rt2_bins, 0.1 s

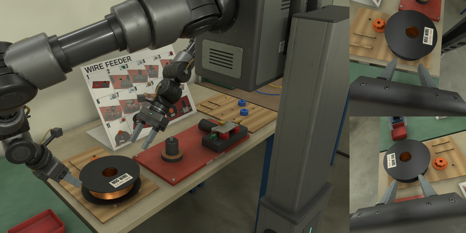R 380 187 132, -1 71 -71, 100 2 0, 56. L 377 446 121, 1 -57 -82, -100 -1 0, 56. Base. Camera -414 755 731, 65 -61 -46, -69 -73 -1

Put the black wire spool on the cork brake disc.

0 129 128 124 128 128 128 126 128 127 124 128 128 128 126 128 128 128
